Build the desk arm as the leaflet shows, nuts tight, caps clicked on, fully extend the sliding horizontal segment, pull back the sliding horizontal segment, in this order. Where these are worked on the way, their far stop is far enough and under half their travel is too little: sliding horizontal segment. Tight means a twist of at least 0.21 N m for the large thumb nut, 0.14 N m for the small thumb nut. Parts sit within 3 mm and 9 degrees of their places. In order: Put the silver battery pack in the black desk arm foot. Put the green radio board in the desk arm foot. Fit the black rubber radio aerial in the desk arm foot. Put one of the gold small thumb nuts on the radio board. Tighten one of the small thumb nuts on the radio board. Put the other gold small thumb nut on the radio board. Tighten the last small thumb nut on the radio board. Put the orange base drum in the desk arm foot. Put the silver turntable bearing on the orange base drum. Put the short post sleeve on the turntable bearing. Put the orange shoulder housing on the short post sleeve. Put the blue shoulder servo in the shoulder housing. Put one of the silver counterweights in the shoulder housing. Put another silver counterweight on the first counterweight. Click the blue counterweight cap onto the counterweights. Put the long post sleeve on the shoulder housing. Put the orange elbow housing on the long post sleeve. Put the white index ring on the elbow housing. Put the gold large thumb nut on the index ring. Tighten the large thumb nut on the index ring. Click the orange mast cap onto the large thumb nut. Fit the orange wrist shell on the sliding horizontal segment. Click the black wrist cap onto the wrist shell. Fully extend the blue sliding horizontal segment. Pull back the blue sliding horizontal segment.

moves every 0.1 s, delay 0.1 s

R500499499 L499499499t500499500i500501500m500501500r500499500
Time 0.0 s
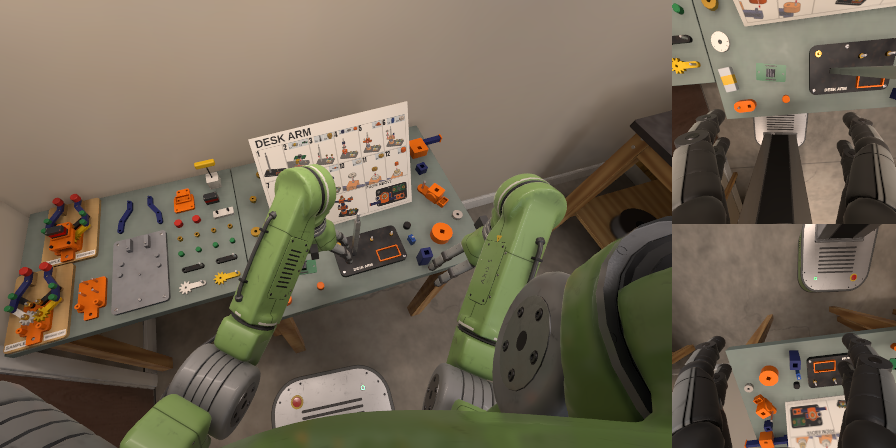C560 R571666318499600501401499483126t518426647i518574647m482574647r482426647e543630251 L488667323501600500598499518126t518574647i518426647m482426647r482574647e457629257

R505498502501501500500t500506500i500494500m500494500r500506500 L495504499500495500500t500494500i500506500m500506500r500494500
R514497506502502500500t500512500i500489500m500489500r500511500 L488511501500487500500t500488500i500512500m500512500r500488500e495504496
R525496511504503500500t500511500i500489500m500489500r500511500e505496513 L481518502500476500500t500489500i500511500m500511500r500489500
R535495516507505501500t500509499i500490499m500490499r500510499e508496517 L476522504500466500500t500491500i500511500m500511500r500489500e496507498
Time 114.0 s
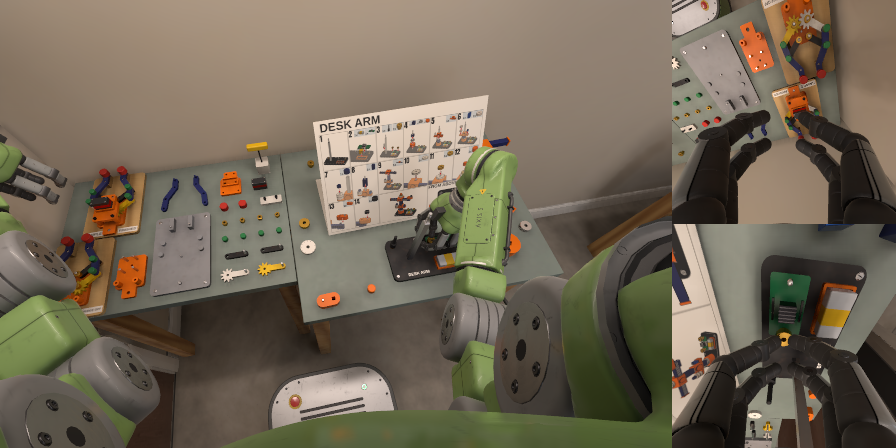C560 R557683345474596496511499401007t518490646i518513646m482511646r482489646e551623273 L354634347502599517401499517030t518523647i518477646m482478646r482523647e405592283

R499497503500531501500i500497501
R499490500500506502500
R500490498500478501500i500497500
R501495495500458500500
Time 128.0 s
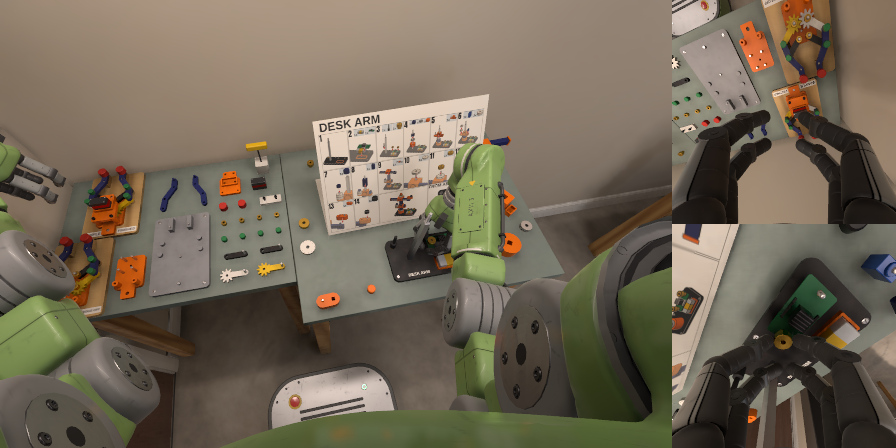C560 R558684341483596479574498433020t519481647i518517647m482509647r482492647e551616279 L354633347502599517401499517030t518523647i518477646m482478646r482523647e405591282

R499499500500512500500t500506498i500490497m500493497r500507497
R499499500501514500500t500519492i500472487m500476486r500524486
R500499501501514500500t500529485i500459474m500463472r500537472
R500499501500514500500t500531482i500456469m500460468r500540467
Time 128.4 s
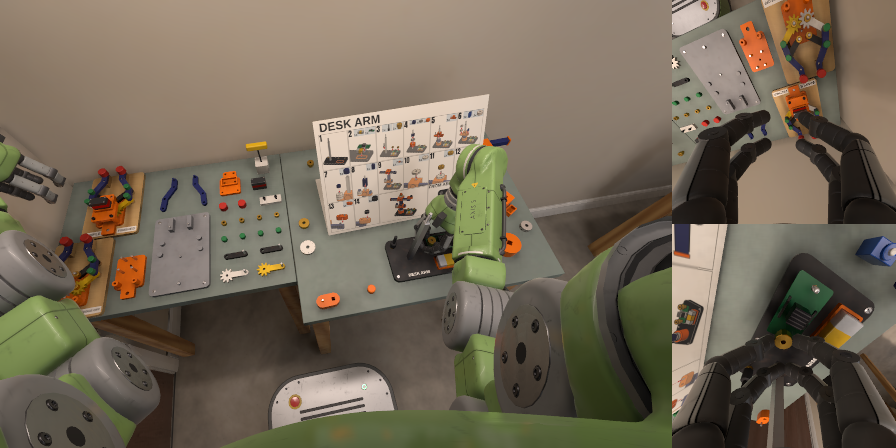C560 R557684342480596482561499421015t519484646i518515647m482505646r482495646e551618277 L354633347502599517401499517030t518523647i518477646m482478646r482523647e405591282

R500499501500514500500t500531482r500540468
R500499501500513500500i500456470
R501499500500511500500
hold
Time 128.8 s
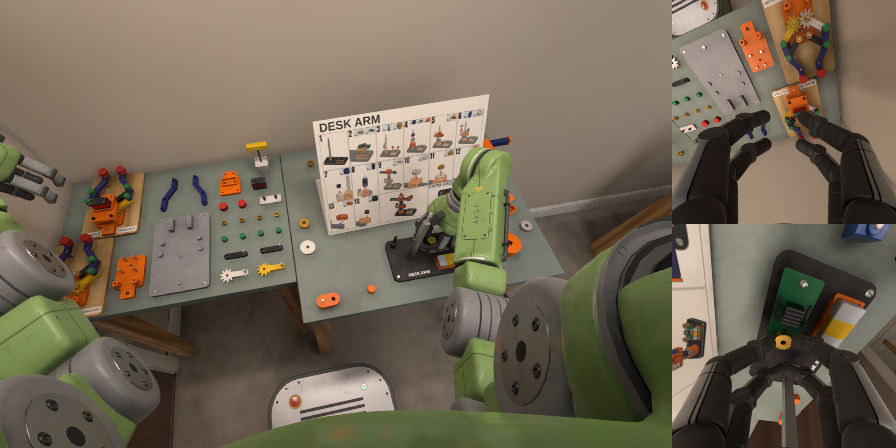C560 R557684342476596486545498411013t519485646i518514646m482505645r482496645e551620275 L354633347502599517401499517030t518523647i518477646m482478646r482523647e405591282

R501499499501502500500
hold
hold
hold
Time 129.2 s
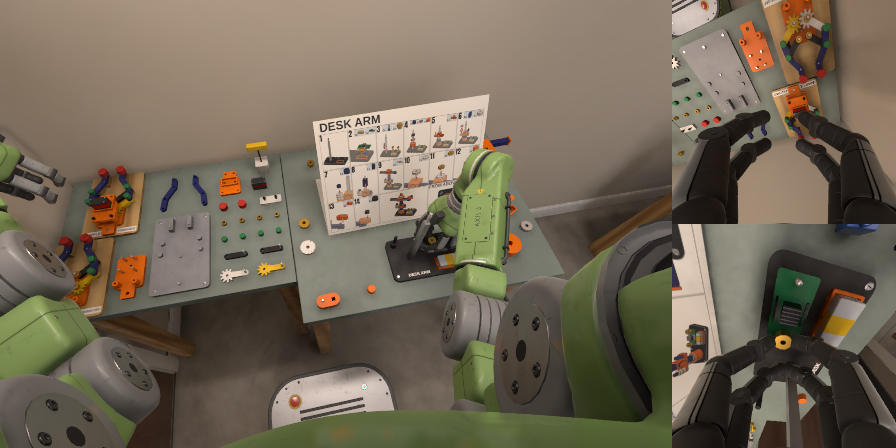C560 R557684342476596487542499409013t519485646i518514646m482505645r482496645e551620275 L354633347502599517401499517030t518523647i518477646m482478646r482523647e405591282

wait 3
R502498499
hold
hold
R501499500500507500500
R501499501500513500500
R501498501500517500500
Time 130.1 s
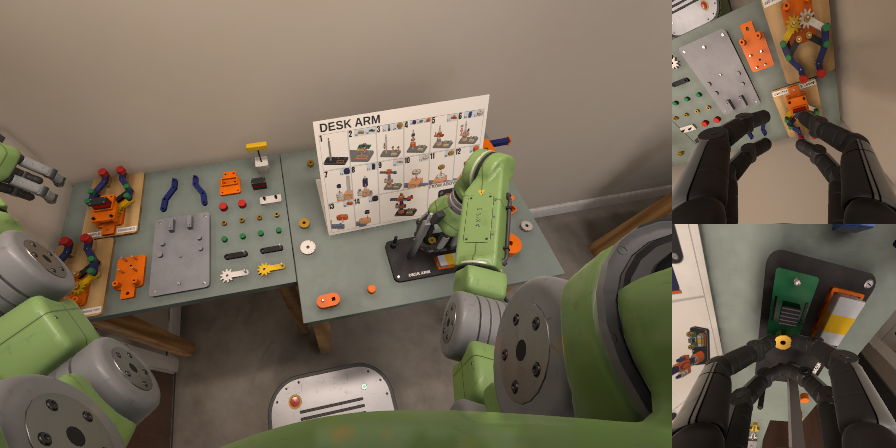C560 R557684343475596489534499406013t519485646i518514646m482505645r482496645e551621274 L354633347502599517401499517030t518523647i518477646m482478646r482523647e405591282

R501498501500516500500
R501499501500515499500
R501499500500512499500
R501498500501507500500
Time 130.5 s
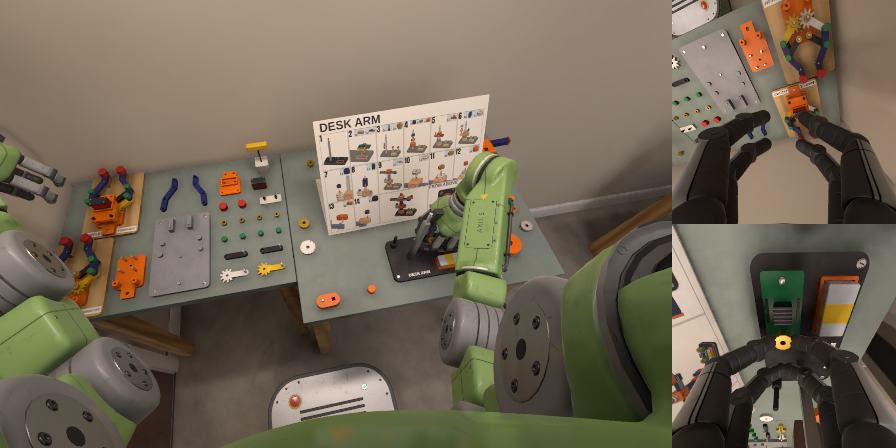C560 R556684344474596494514498401013t519485646i518514646m482505645r482496645e551622272 L354633347502599517401499517030t518523647i518477646m482478646r482523647e405591282

hold
R502498499500501500500
hold
hold
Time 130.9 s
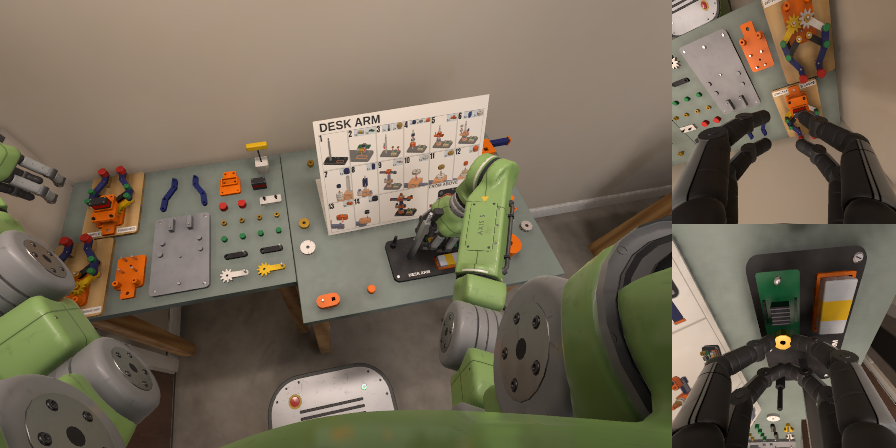C560 R556684344473596495512498401013t519485646i518514646m482505645r482496645e551623272 L354633347502599517401499517030t518523647i518477646m482478646r482523647e405591282

R501498500500506500500
R501499500500513500500e499499496
R502499501501516499500
R502499501501516499500
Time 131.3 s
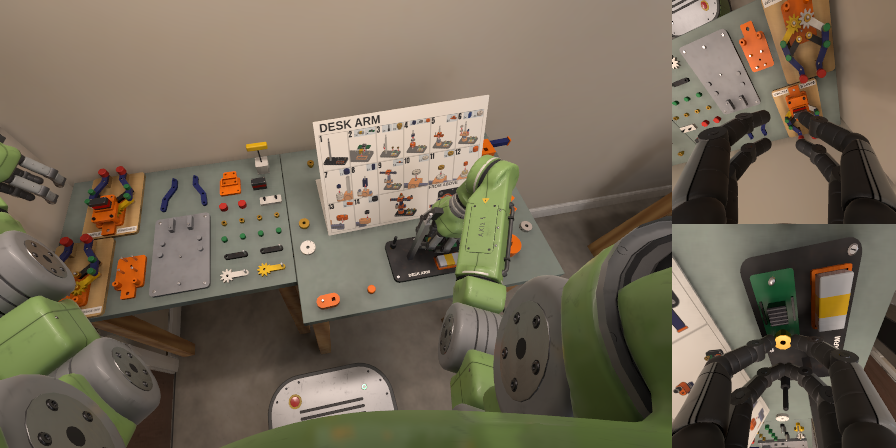C560 R556685344473596499498498400013t519485646i518514646m482505645r482496645e550623270 L354634347502599517401499517030t518523647i518477646m482478646r482523647e405591282

R502499501500515500500
R502499501500513500500
hold
hold
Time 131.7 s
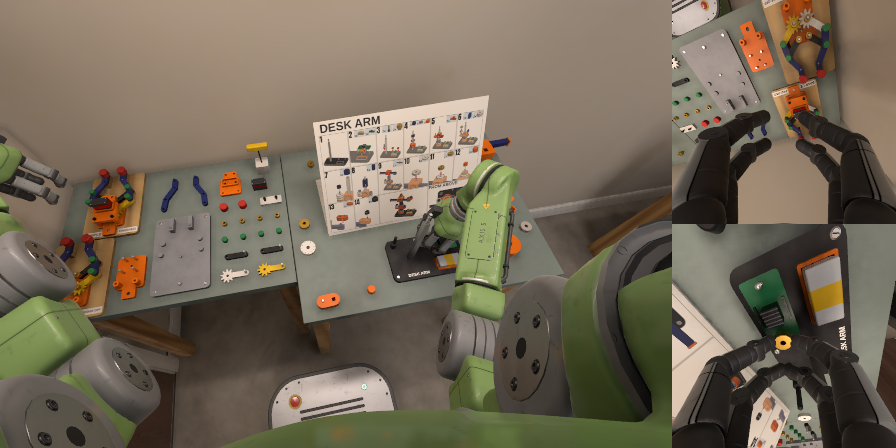C560 R557685345473596504481499402013t519485646i518514646m482505645r482496645e550625268 L354634347502599517401499517030t518523647i518477646m482478646r482523647e405592282

R502499499500501500500
hold
hold
R501499499500498500500t500524488i500465480m500468479r500532479
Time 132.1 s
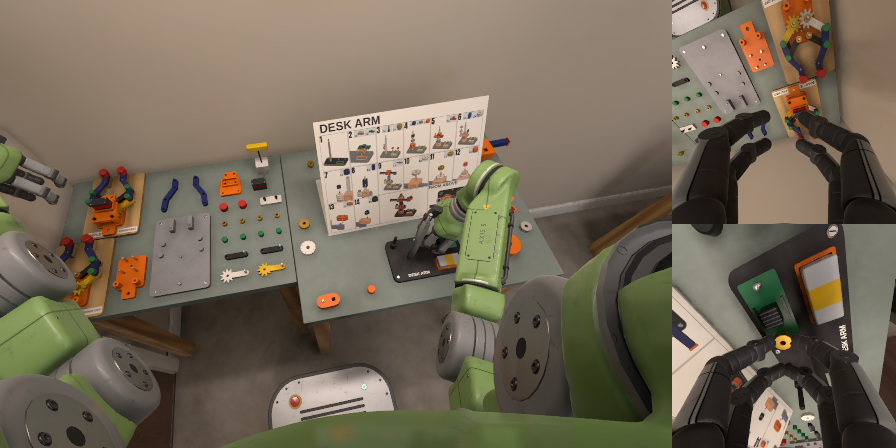C560 R557685345473596504480498402013t519485646i518514646m482505645r482496645e550625268 L354634347502599517401499517030t518523647i518477646m482478646r482523647e405592282

R501499499500497500500t500509497i500487495m500488494r500512494
R501499499500496500500t500499500i500500501m500501500r500499500
R501499498500491500500t500499500i500501500
R501500497500475500500t500498499i500501499m500501499r500499499
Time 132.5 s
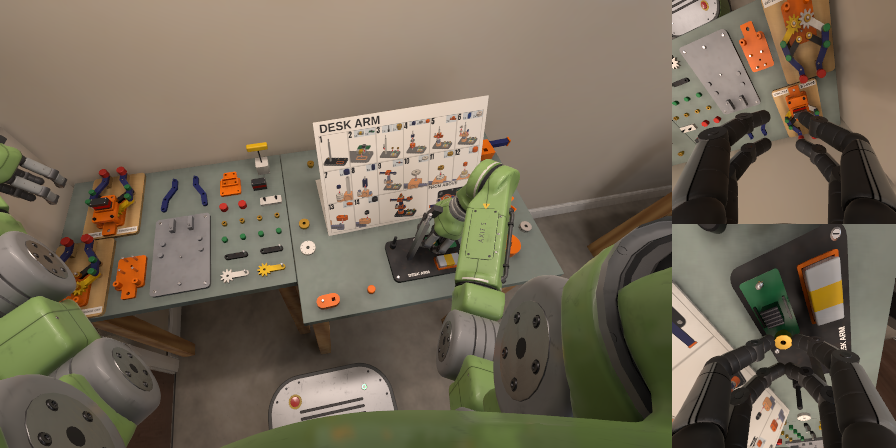C560 R556685345473596502487498401018t519483646i518516648m482507646r482494646e550624269 L354634347502599517401499517030t518523647i518477646m482478646r482523647e405592282

R501500495500458500500t500498500i500501499m500501500r500499500
R502500494500449500500t500495500i500504499m500506500r500494500
R503499494500448500500m500511501r500488501
R503499494500453500500m500510501
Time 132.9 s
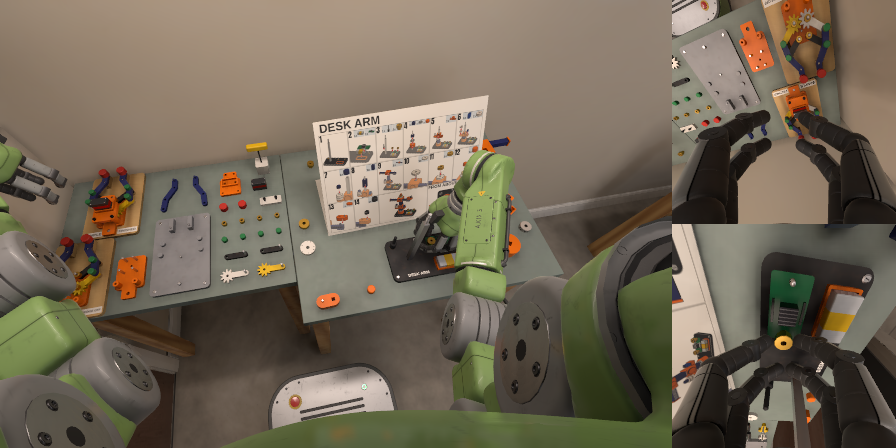C560 R557685343477596485549498413026t519478646i518520646m482513646r482488646e551620276 L354634347502599517401499517030t518523647i518477646m482478646r482523647e405592282

R502499495500461500500t500501501i500500501m500507501r500492501
R502499497500477500500t500503500
Rt500502500i500499500m500502500
hold
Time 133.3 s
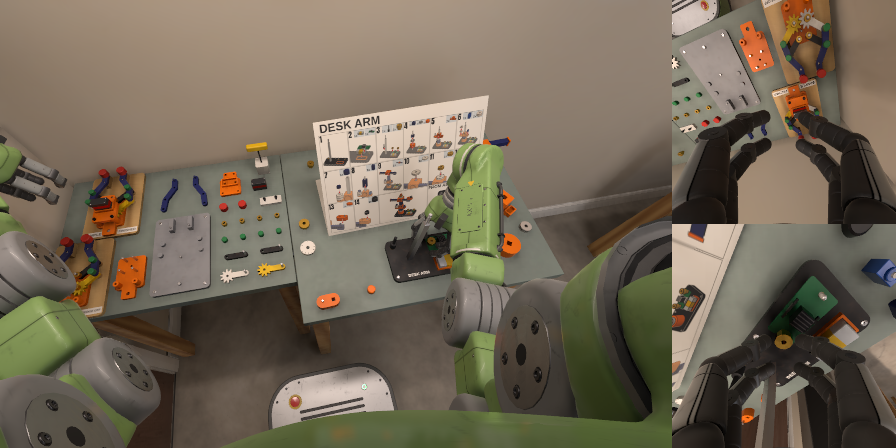C560 R558685341484596478577498437025t519480646i518520647m482519647r482480647e551617279 L354634347502599517401499517030t518523647i518477646m482478646r482523647e405592282

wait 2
R500500499
R500501500
hold
R500500499
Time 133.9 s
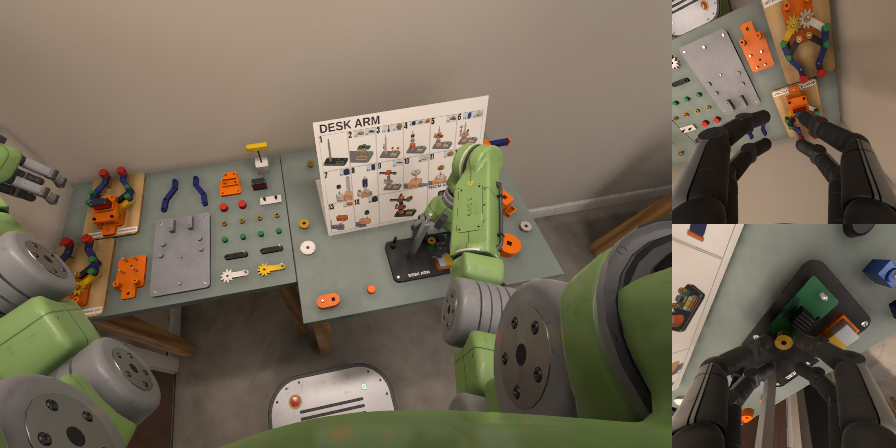C560 R558685341484596478577498436024t519480646i518520647m482520647r482480647e551617279 L354634347502599517401499517030t518523647i518477646m482478646r482523647e405592282

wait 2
Rt500502500i500497500m500497500r500503500
R502499499t500504500i500495500m500495500r500505500
Rt500504500r500505500
Rt500504500i500495500m500495500r500505500
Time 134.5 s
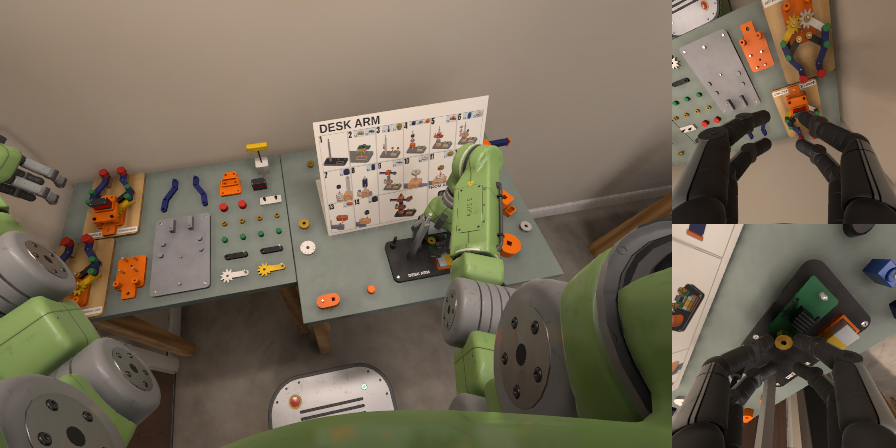C560 R558685341484596478577498436018t519482647i518517647m482516647r482484647e551617279 L354634347502599517401499517030t518523647i518477646m482478646r482523647e405592282

R500500499500501500500t500499500i500500499m500495500r500505500
Rt500499500m500495500r500506500
R501500499500502500500m500495500r500506500
R501500500500503500500m500495500r500506500
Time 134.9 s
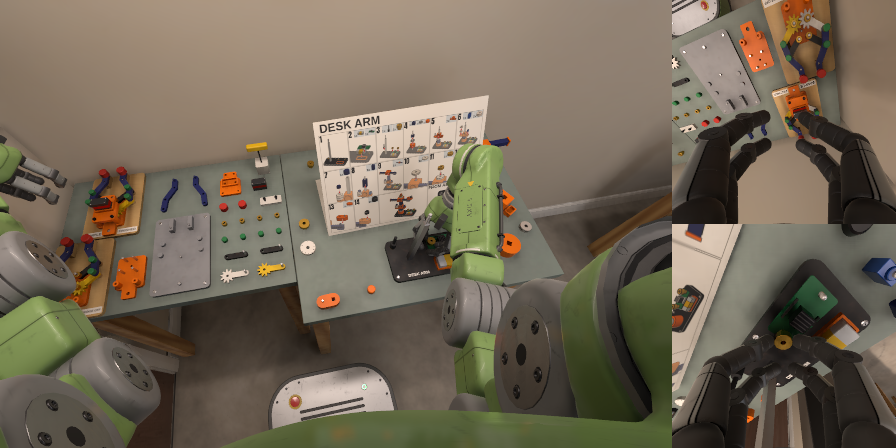C560 R558685341484596478576498435020t519482647i518517646m482511647r482490647e551617279 L354634347502599517401499517030t518523647i518477646m482478646r482523647e405592282

R500499500500504500500i500501501m500495500r500506500
R500499500501505500500m500495500
R500499499501508500500t500513495i500483493m500483491r500517490
R500500499500512500500t500526488i500465481m500468478r500533477
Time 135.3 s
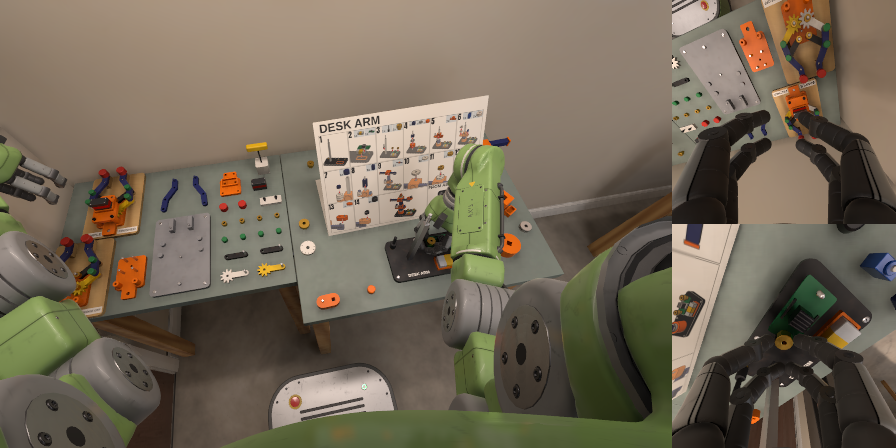C560 R558685342482596480571499429017t519484646i518516646m482506647r482495647e551618278 L354634347502599517401499517030t518523647i518477646m482478646r482523647e405592282

R500500500500514501500t500533482i500456471m500458466r500542465
R499499500500515501500t500532481i500458472
R500499500500515500500m500460468
R500499500500514500500r500541467
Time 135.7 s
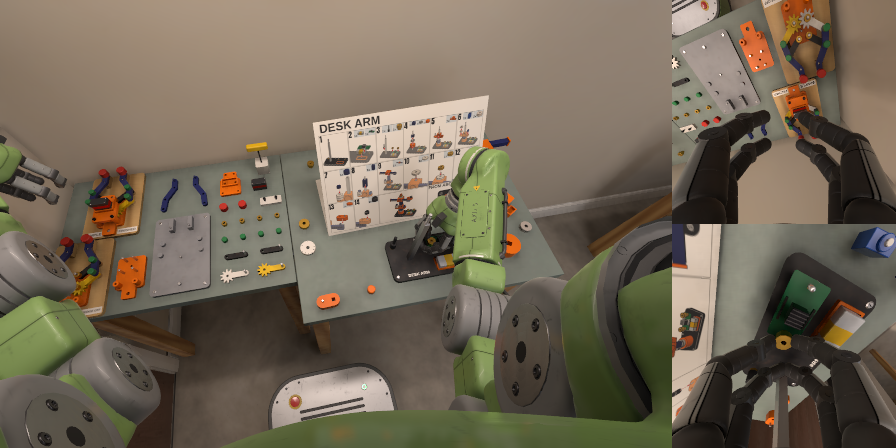C560 R557685342478596484555499416013t519485646i518515645m482505645r482496646e551620276 L354634347502599517401499517030t518523647i518477646m482478646r482523647e405592282

R500499500500513500500
R500499500500511500500
hold
R501499499500502500500
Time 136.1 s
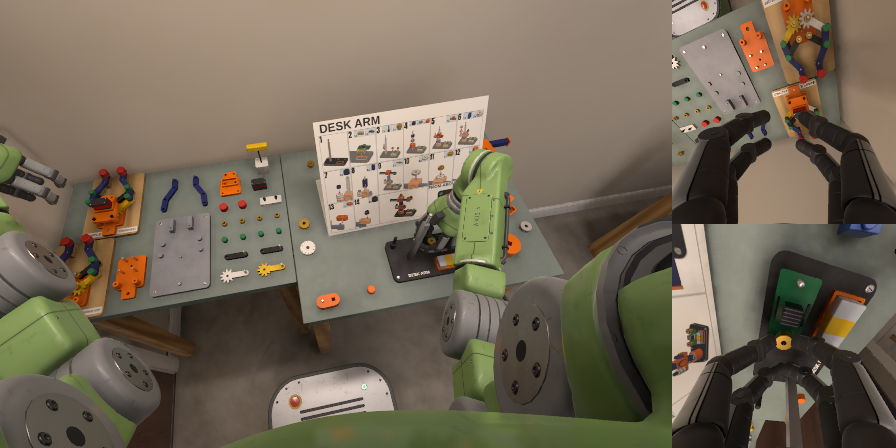C560 R557685343476596487542499409013t519486646i518515645m482505645r482496646e551621275 L354634347502599517401499517030t518523647i518477646m482478646r482523647e405592282

hold
hold
R501499499500507499500
R501499500500513500500
R500500500500516500500
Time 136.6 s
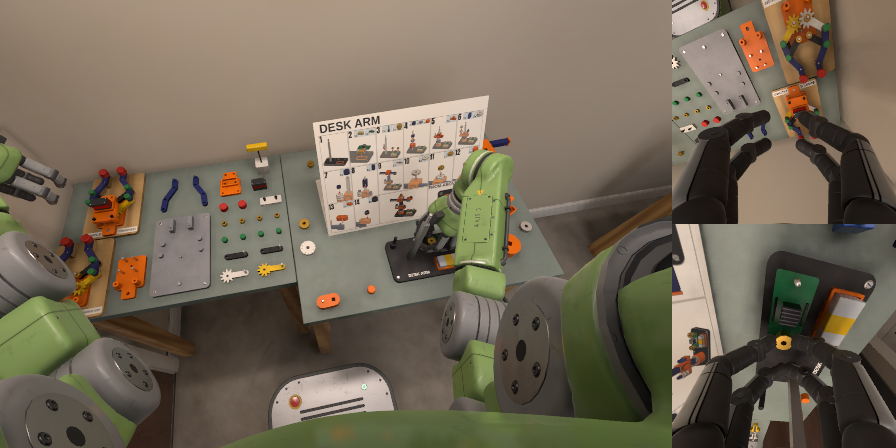C560 R557685343475596489534498406013t519486646i518515645m482505645r482496646e551622274 L354634347502599517401499517030t518523647i518477646m482478646r482523647e405592282

R500500500500516500500
R501499500500515500500
R501499500500512500500
R500500500500508500500
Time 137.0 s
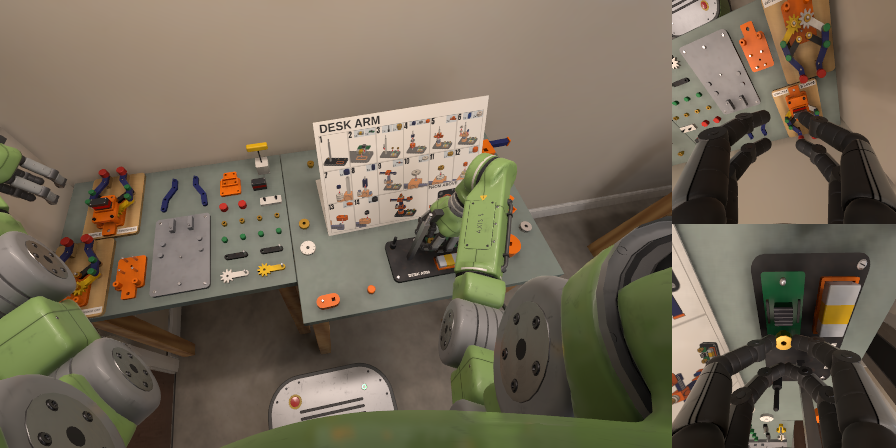C560 R557685344473596495514498401013t519486646i518515645m482505645r482496646e551623272 L354634347502599517401499517030t518523647i518477646m482478646r482523647e405592282

hold
hold
hold
R501499499500506500500
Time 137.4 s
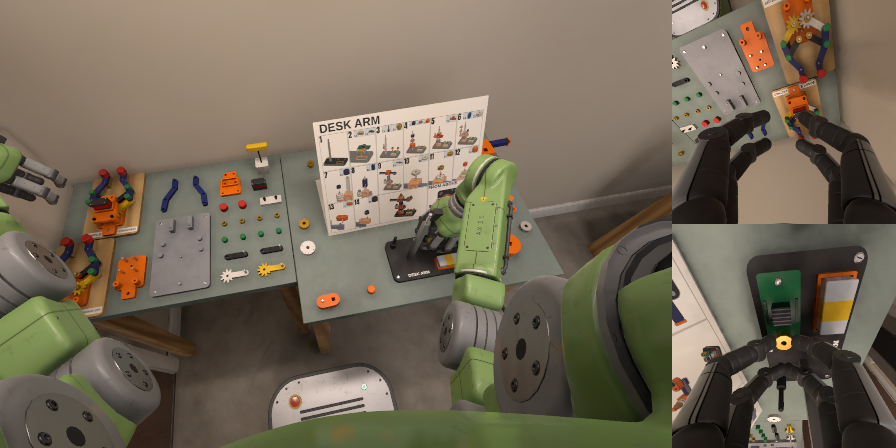C560 R556685344473596495511498401013t519486646i518515645m482505645r482496646e551624272 L354634347502599517401499517030t518523647i518477646m482478646r482523647e405592282

R501499500500513500500e499501495
R500500500500516500500
R500499500500516500500
R501499500500515500500
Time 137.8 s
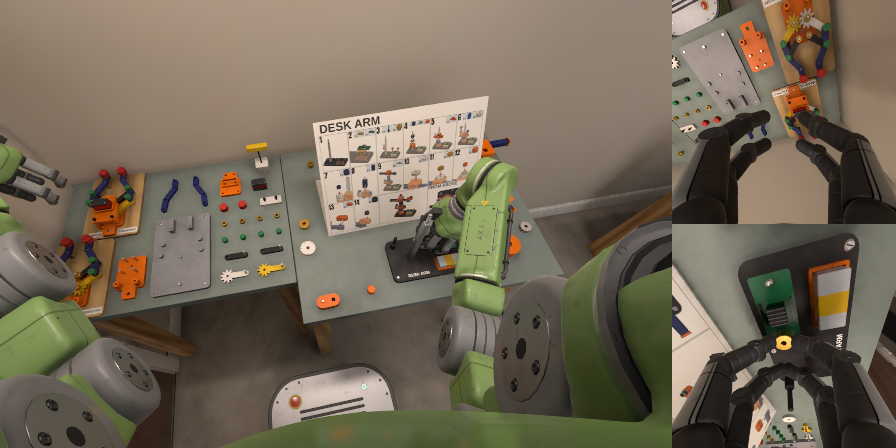C560 R556685345473596501492498400013t519486646i518515645m482505645r482496646e550625270 L354634347502599517401499517030t518523647i518477646m482478646r482523647e405592282

R500500500500512500500
R500499499500507500500
R500499499500503500500
hold
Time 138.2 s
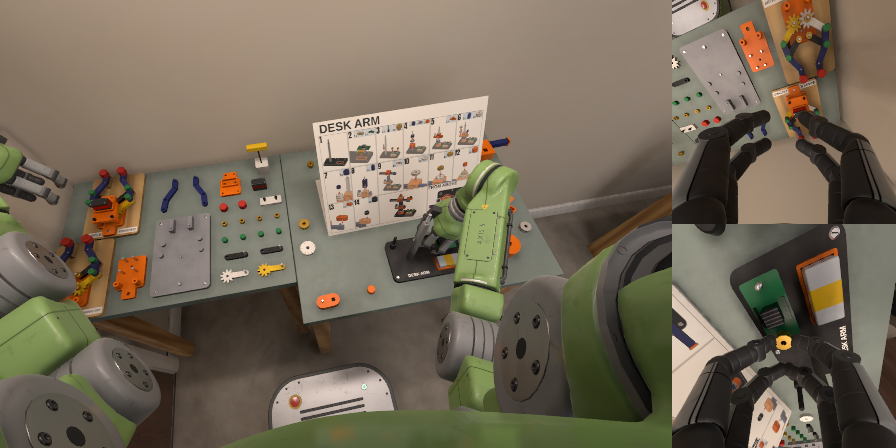C560 R556685345473596504481499402013t519486646i518515645m482505645r482496646e550626268 L354634347502599517401499517030t518523647i518477646m482478646r482523647e405592282

hold
R500499498500499500500t500524488i500467482m500468478r500533477
R500499498500498500500t500509497i500488496m500488494r500513494
R500499498500496500500t500499500i500500501m500501500r500499500
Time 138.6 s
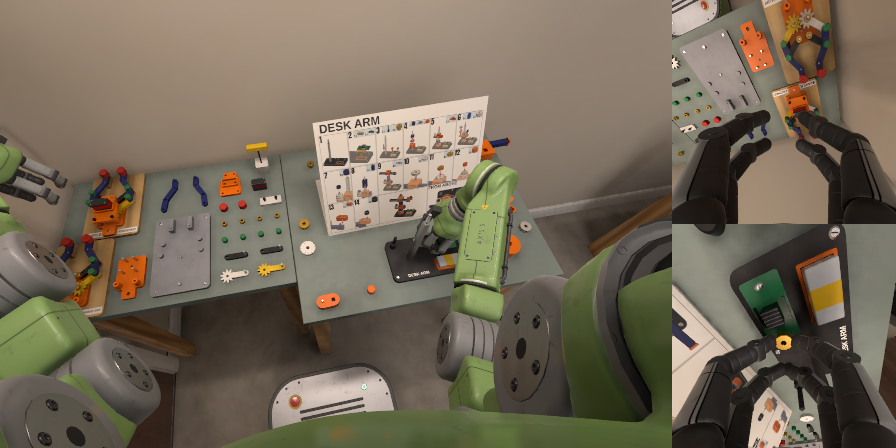C560 R556685345473596503482499402014t519485646i518515646m482506646r482496646e549626268 L354634347502599517401499517030t518523647i518477646m482478646r482523647e405592282

R500499498500491500500i500501500
R500500496500475500500t500499499i500502499m500501499r500499499
R500501494500458500500t500499499i500502499m500501499r500499499
R502500494500449501500t500496500i500505500m500506500r500494500
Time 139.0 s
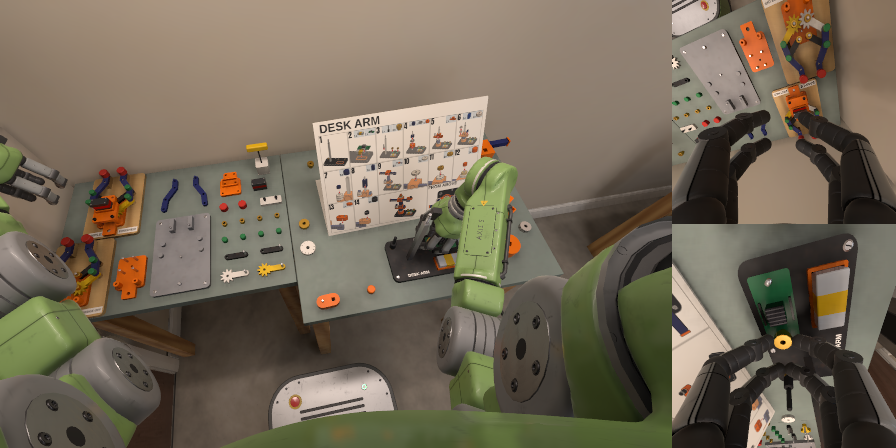C560 R556686344474596495515499401020t519482646i518517646m482508646r482493646e550623272 L354634347502599517401499517030t518523647i518477646m482478646r482523647e405592282

R503499495500448500500t499495501m500511501r500488501
R504499496500454500500i500502501m500510501r500488501
R504499496500461500500t500499500
R503499497500477500500t500502500i500499500m500503500
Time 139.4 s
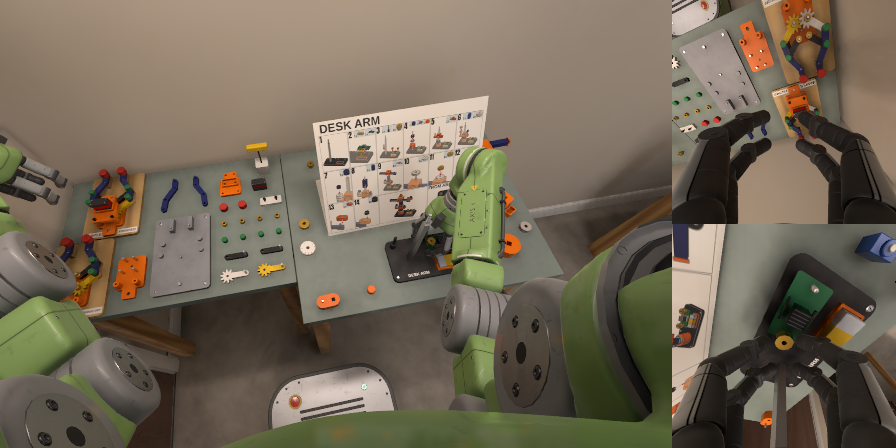C560 R558685342482596480572499431028t518477647i518521647m482519646r482482647e551618278 L354634347502599517401499517030t518523647i518477646m482478646r482523647e405592282

R501499498500491500500t500503500i500499500
Rt500502500r500499500
R501499500
Rt500503500i500498500m500498500r500503500
Rt500505500i500495500m500495500r500506500
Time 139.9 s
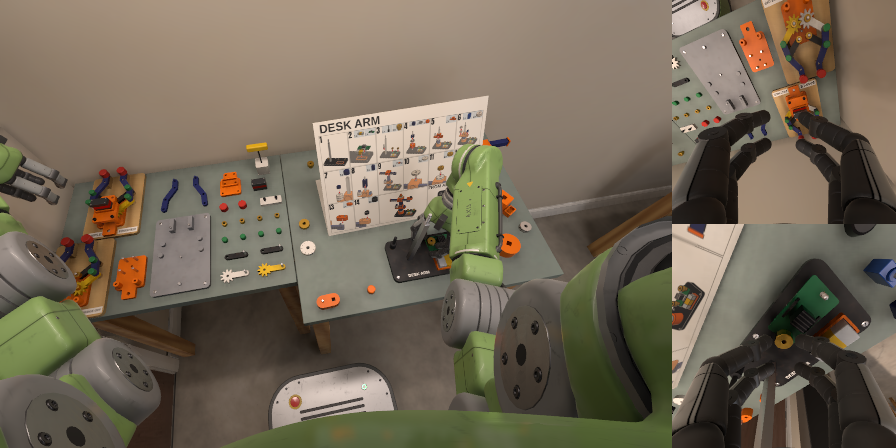C560 R558685341484596478578498437024t519480647i518520647m482520646r482480647e551618279 L354634347502599517401499517030t518523647i518477646m482478646r482523647e405592282

R502500499500501500500t500505500
Rt500505500i500495500m500495500r500506500
Rt500500499i500501500m500495500r500506500
R501499499500501500500t500500499i500501500m500495500r500506500
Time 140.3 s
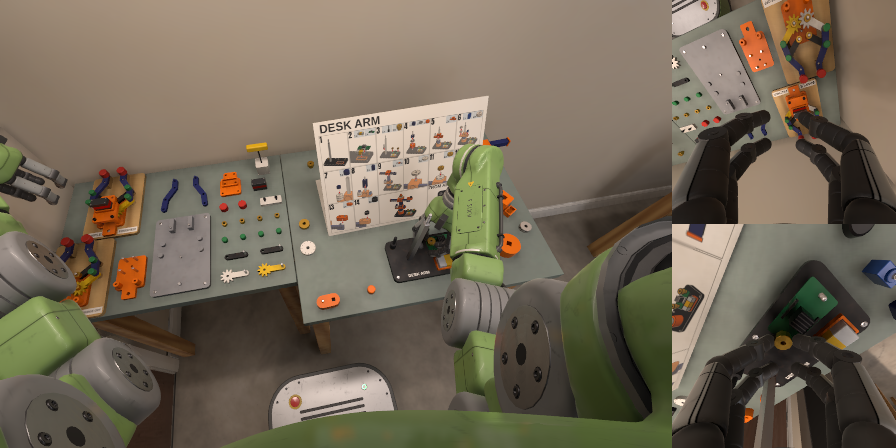C560 R558685341484596478577498436017t518483647i518517647m482514646r482487647e551618279 L354634347502599517401499517030t518523647i518477646m482478646r482523647e405592282

R501500499m500495500r500506499
R501500499500502500500m500495500r500506500
R501499499500502500500m500495500e500497500
R501499499500504500500m500495500r500503500e500498500
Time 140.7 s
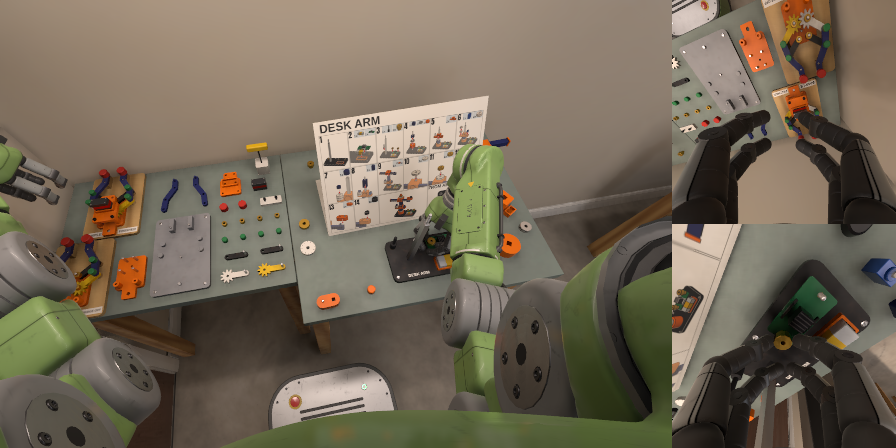C560 R558685341483596478576498435020t518482647i518518647m482509647r482494647e551618279 L354634347502599517401499517030t518523647i518477646m482478646r482523647e405592282

R501500500501505500500t500512495i500482493m500484492r500516491e501500500
R501500500500509500500t500524489i500466482m500469479r500532478
R501499500500512500500t500532481i500457470m500459466r500541465
R500499501500514500500i500459472m500461468r500540467
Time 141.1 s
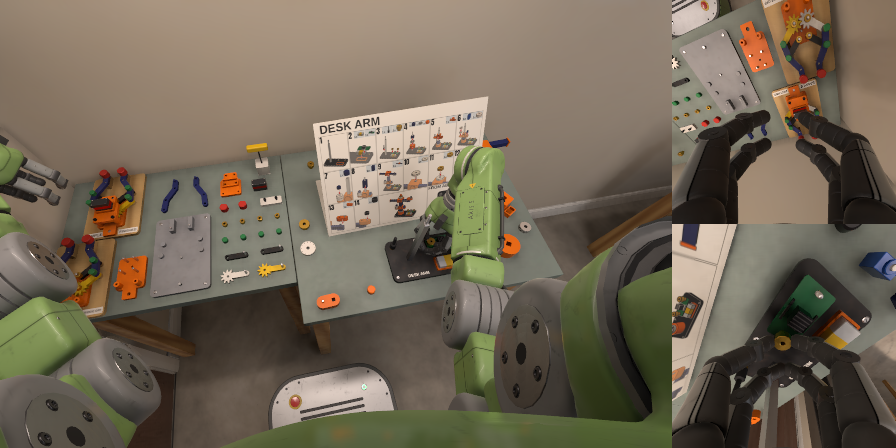C560 R558686342482596480569498428014t518484646i518514646m482505646r482496646e551618278 L354635347502599517401499517030t518523647i518477646m482478646r482523647e405592282

R500499501501515500500t500532481i500459472m500461468r500540467
R500499501500515500500t500531482m500461469
R500499501500514500500
R500499501500513500500
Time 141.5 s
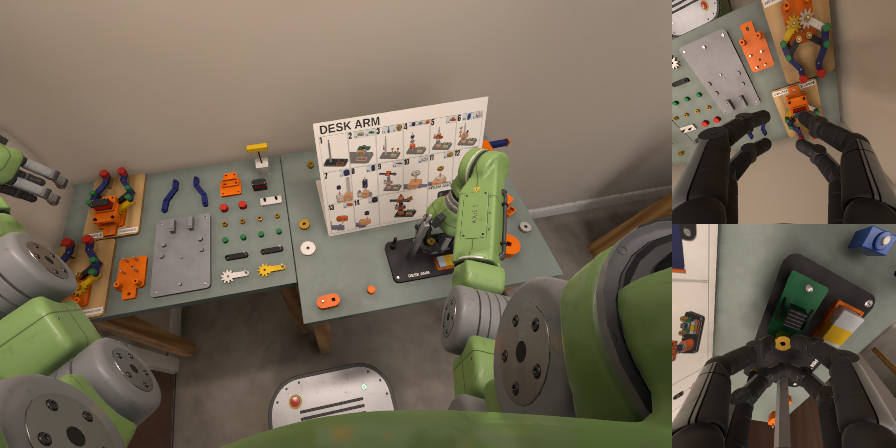C560 R557686342478596484553498415013t518485645i518514646m482505645r482496645e551620276 L354634347502599517401499517030t518523647i518477646m482478646r482523647e405592282

R501499500501511500500
R501499500
R501499500500502500500
hold
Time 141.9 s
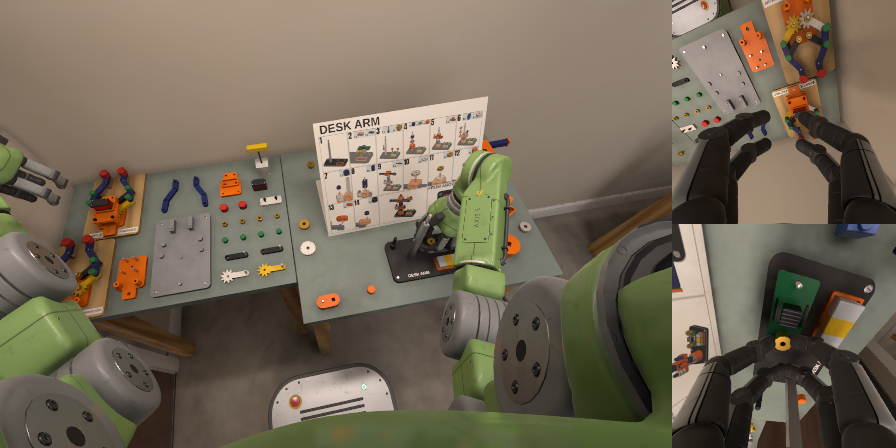C560 R557686343476596487542499409013t518485645i518514646m482505645r482496645e551621275 L354634347502599517401499517030t518523647i518477646m482478646r482523647e405592282

hold
R501499500501506500500
R501499500501513500500
R501499501500517500500
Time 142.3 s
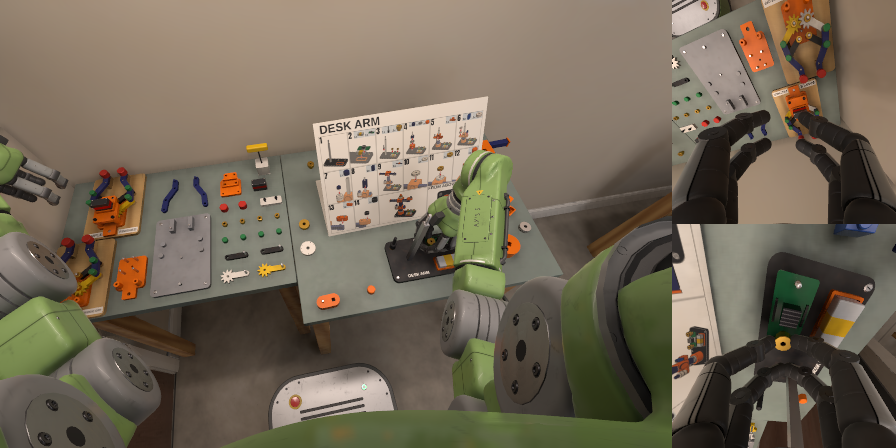C560 R557686343475596489537499407013t518485645i518514646m482505645r482496645e551622274 L354634347502599517401499517030t518523647i518477646m482478646r482523647e405592282

R501499501500516500500
R501499501500514500500
R501499501500512500500
R501499500500508500500
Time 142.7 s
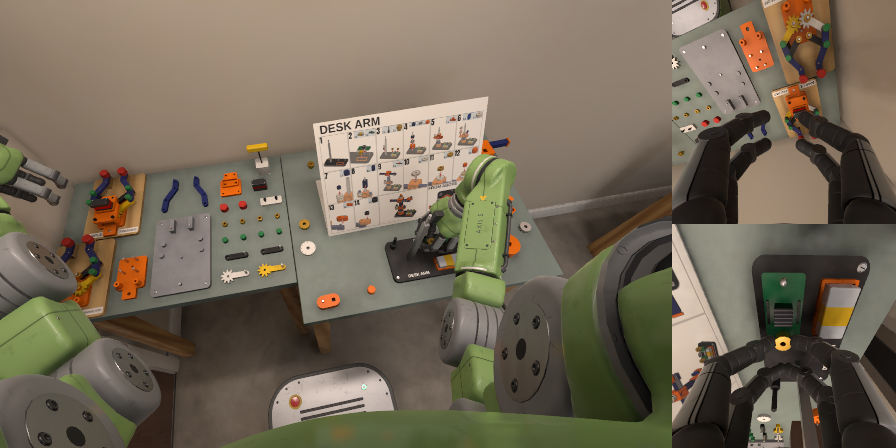C560 R557686344473596494516498401013t518485645i518514646m482505645r482496645e551624273 L354635347502599517401499517030t518523647i518477646m482478646r482523647e405592282

hold
hold
R501499500501506500500
R501499501501513500500
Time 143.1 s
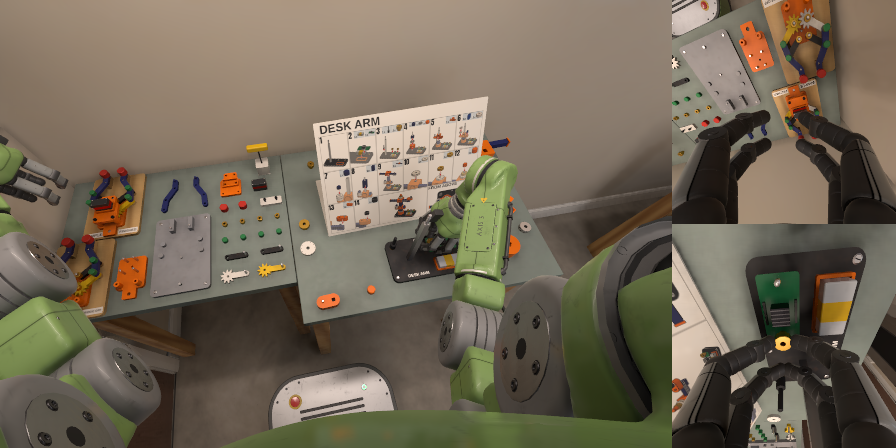C560 R557686344473596495511498401013t518485645i518514646m482505645r482496645e551624272 L354635347502599517401499517030t518523647i518477646m482478646r482523647e405592282

R501499502500516500500
R502499502500516500500
R502498501500514500500
R502498501500512500500
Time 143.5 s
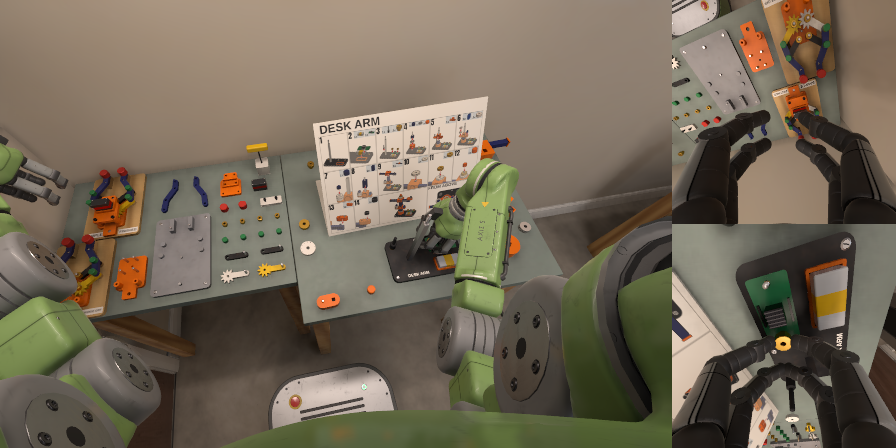C560 R557686345473596502489498401013t518485645i518514646m482505645r482496645e550626269 L354634347502599517401499517030t518523647i518477646m482478646r482523647e405592282

R502499501500507500500
hold
hold
R501499499501499499500t501524488i499466480m500468478r500532477
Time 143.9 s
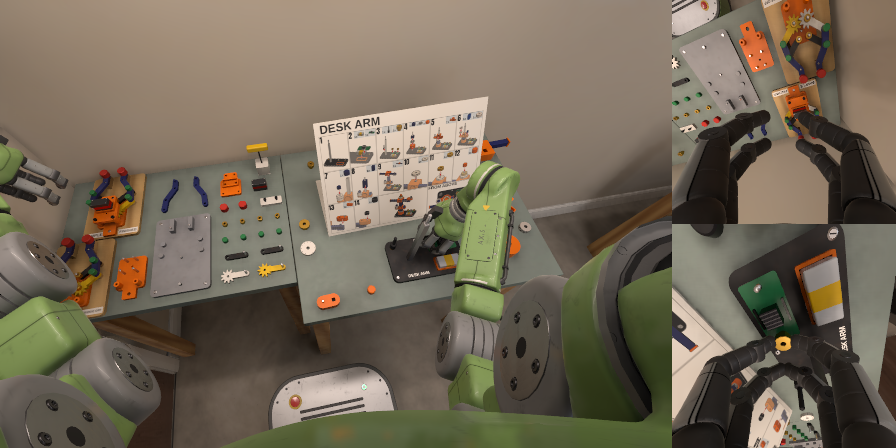C560 R557686345473596504480498402013t518485645i518514646m482505645r482496645e550626269 L354635347502599517401499517030t518523647i518477646m482478646r482523647e405592282

R501499499501498499500t500509497i500487495m500488494r500512494
R501499498500495500500t500499500i500500501m500501500r500500501
R501499498500490500500i500501500r500499500
R500500496500475500500t500499499i500501499m500501499r500499499
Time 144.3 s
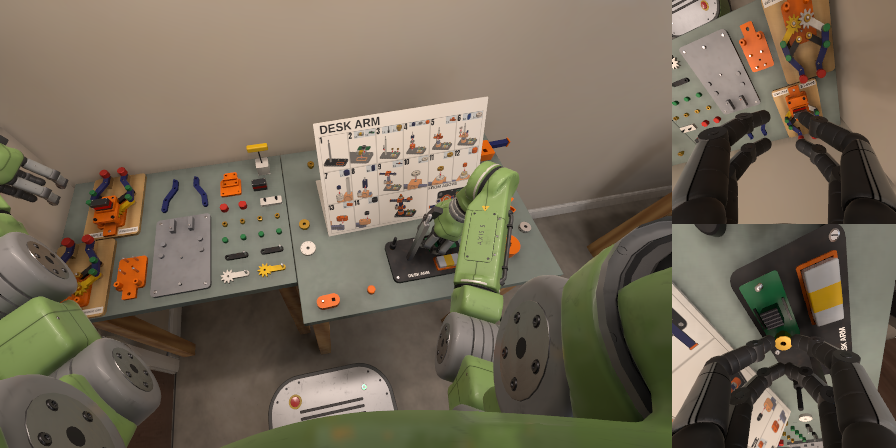C560 R557686345473596503485498401017t518483646i518516647m482507646r482494647e550626269 L354635347502599517401499517030t518523647i518477646m482478646r482523647e405592282

R500500495500458500500t500499499i500501499m500501499r500498499
R502500494500449500500t500495500i500504500m500505500r500494500
R503500494500448500500t500494501i500505501m500511501r500488501
R503499495500453500500t500496501i500503500r500489501
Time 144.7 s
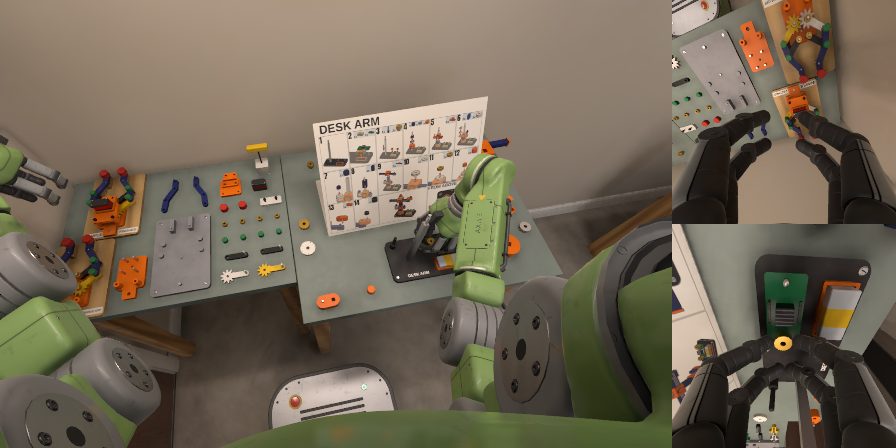C560 R557686343476596488542499409024t518479646i518519646m482511646r482490646e551621276 L354634347502599517401499517030t518523647i518477646m482478646r482523647e405592282

R503498496500462500500t500500501i500501500m500507500r500492500
R502499497500477500500t500502500i500499500m500504500r500496500
R501500498500491500500t500503500
hold
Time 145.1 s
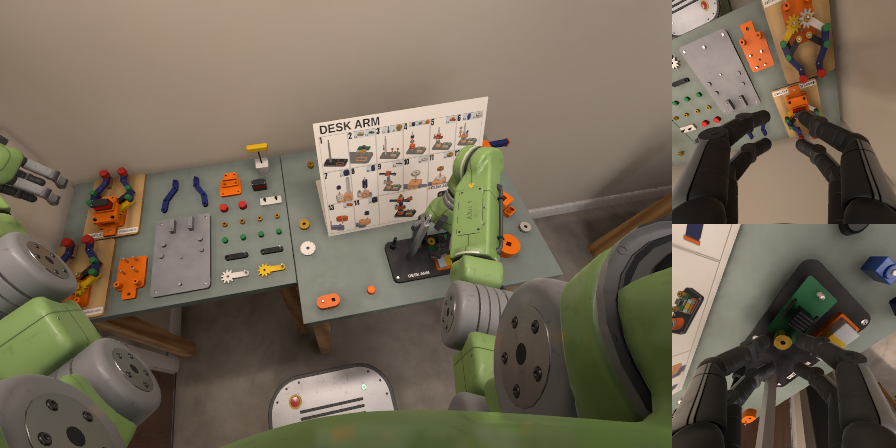C560 R558686341484596478577499437026t518478646i518520646m482520646r482480646e551618279 L354635347502599517401499517030t518523647i518477646m482478646r482523647e405592282

hold
R501500499t500502500i500497500m500498500r500502500
R501500500500501500500t500505500i500495500m500496500r500505500
R501500499i500495500
R501500499500501500500t500505500i500495500m500496500r500505500
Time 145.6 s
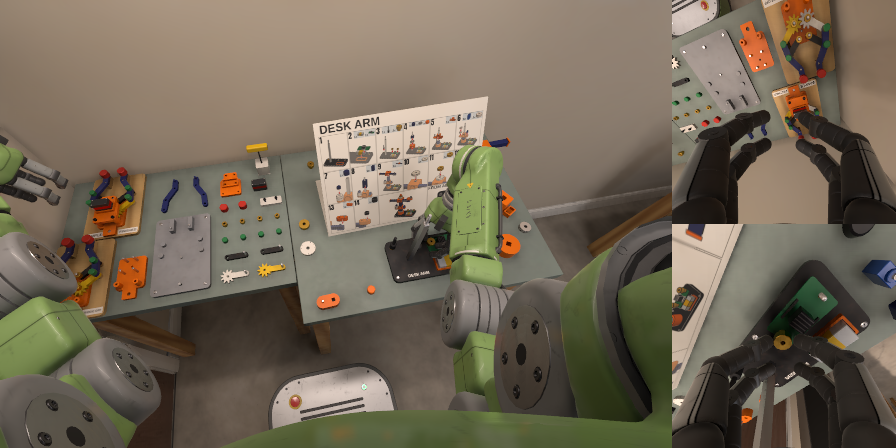C560 R558686341484596478577498436019t518482647i518517647m482518646r482483646e551619279 L354634347502599517401499517030t518523647i518477646m482478646r482523647e405592282

Rt500499500i500500499m500496500r500505500
R501500499500501500500i500500499m500496500r500505500
R500500499500502500500m500496500r500505500
R500499500500502500500m500496500r500505500
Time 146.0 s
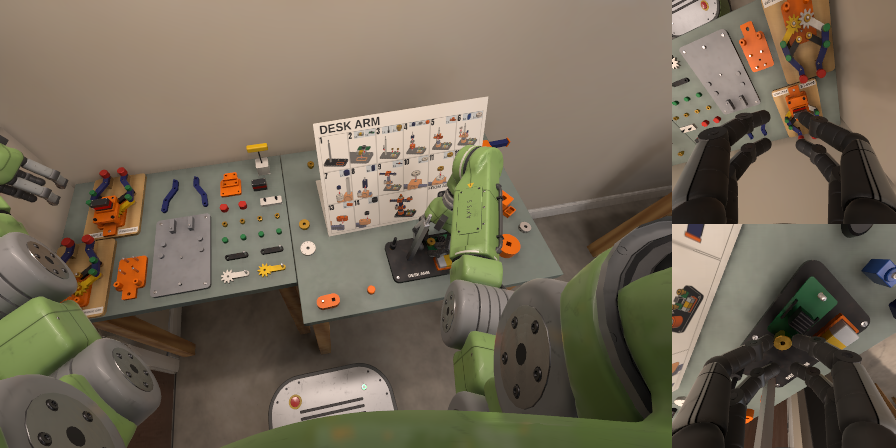C560 R558686341484596478576498435019t518481647i518517646m482513646r482489647e551619279 L354634347502599517401499517030t518523647i518477646m482478646r482523647e405592282

R500499500500503500500i500501500m500496500r500505500
R500499500500505500500m500496500r500505500
R500499500500509500500m500496500
R500499500500512500500m500496500
